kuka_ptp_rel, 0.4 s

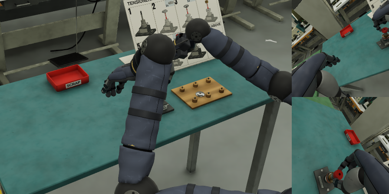R joints 78 1 -40 57 43 -85 7, 700 1 113, -1 0 -100, 87 50 -1, 11, tips 15 28 124, 15 64 125, 7 45 63, -10 42 56, -22 42 51. L joints 81 37 -34 100 55 -115 37, 562 241 228, 0 0 -100, -100 0 0, 96, tips 15 12 123, 21 -106 124, 4 -106 125, -13 -107 122, -28 -104 102. Torso joints 549. Base. Camera -95 804 852, 60 -56 -58, -67 -74 3

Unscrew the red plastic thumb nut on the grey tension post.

R: PTP_REL {A1 1.28, A2 -0.32, A3 2.10, A4 -5.25, A5 7.37, A6 0.89, A7 -15.93}
R: GRIP(0.0)
L: PTP_REL {A1 0.02, A2 0.00, A3 0.01, A4 0.06, A5 0.02, A6 -0.05, A7 0.04}
